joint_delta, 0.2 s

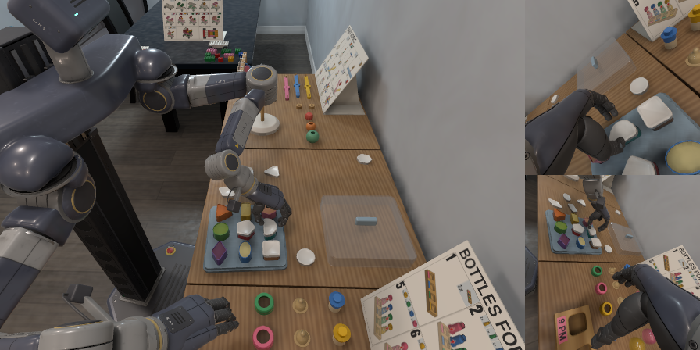R joints 84 80 -62 93 110 -94 -47, 400 -361 213, 0 0 -100, 50 86 0, 96, tips 15 -12 123, 21 106 124, 4 106 125, -13 107 122, -28 104 102. L joints 13 90 -104 105 50 -89 111, 456 16 70, 2 0 -100, -97 -24 -2, 38, tips 15 -21 124, 24 -74 125, 7 -74 125, -10 -42 56, -22 -41 51. Torso joints 478. Camera 564 -514 759, -17 71 -68, 97 22 -2

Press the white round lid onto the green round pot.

R501495496502496503497500 L513510506490499544441504t500504500i500497500m499497500r500501506l501502504 T504
